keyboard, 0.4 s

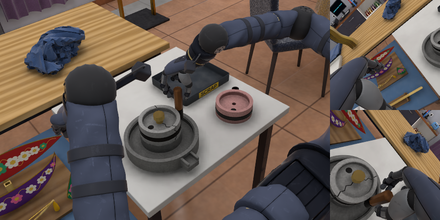R -11 617 798, 0 100 0, -88 0 47, 34, tips 15 22 124, 23 71 125, 7 71 125, -10 40 66, -21 39 60. L -182 477 477, 0 100 0, 63 0 -77, 96, tips 15 12 123, 21 -106 124, 4 -106 125, -13 -107 122, -28 -104 102. Camera 785, -5 65 76, 100 8 0

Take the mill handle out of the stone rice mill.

R> x12 thumb 0 5 0 index 0 -6 0 middle 0 -5 0
